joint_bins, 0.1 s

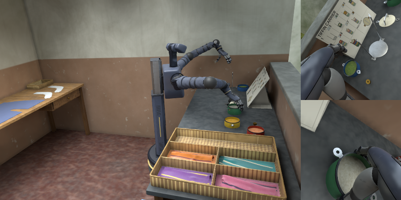R joints 108 54 -120 119 55 -79 105, 520 -279 822, -1 0 -100, 83 -56 -1, 96, tips 15 -11 122, 21 109 121, 4 109 125, -13 106 121, -28 101 104. L joints 111 55 -85 68 117 -86 -36, 583 336 1073, -1 -1 -100, -57 82 0, 96, tips 15 28 114, 21 -121 114, 4 -122 115, -13 -122 111, -29 -118 91. Torso joints 560. Base. Camera -105 -2141 1630, -4 94 -34, 100 1 -8

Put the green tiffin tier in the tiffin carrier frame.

128 128 128 128 128 128 128 235 127 128 128 128 128 128 128 128 128 129 127 128 128 129 127 128 128 128 128 128 128 128 255 128 128 128 128 128 128 128 128 128 128 128 128 128 128 128 128 128 128 128
